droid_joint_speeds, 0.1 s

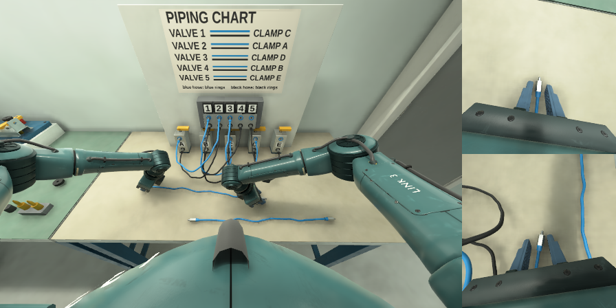R joints 74 10 -113 87 63 -97 161, 421 -116 16, 14 -55 -83, -97 -26 0, 33. L joints 78 41 -116 87 56 -83 142, 476 359 16, 9 58 -81, 99 -15 0, 25. Torso joints 488. Base. Head 0 45. Camera 109 -1 568, 71 0 -71, 0 -100 0

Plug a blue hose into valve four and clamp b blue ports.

[0.00, -0.01, 0.00, -0.03, 0.01, 0.00, -0.02, 1.00, -0.01, -0.01, 0.00, -0.03, 0.01, 0.01, -0.02, 0.99, -0.001, 0.000, 0.000, 0.00, 0.00, 0.00]
